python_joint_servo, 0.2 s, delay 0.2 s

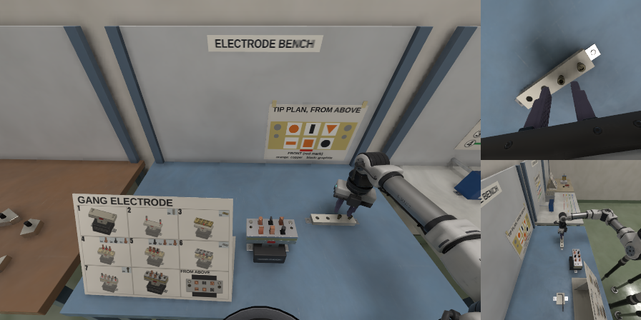R joints 71 91 -92 93 -89 87 30, 737 -229 73, 0 1 -100, -16 -99 -1, 31. Torso joints 686. Base. Camera 253 23 630, 75 21 -63, 27 -96 0
arm.servo_j([1.240, 1.588, -1.613, 1.615, -1.547, 1.527, 0.529])
arm.gripper.move(0.031)
torso.move(0.686)
base.move(0.000, 0.000, 0.000)

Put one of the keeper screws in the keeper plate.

arm.servo_j([1.237, 1.574, -1.631, 1.606, -1.564, 1.509, 0.512])
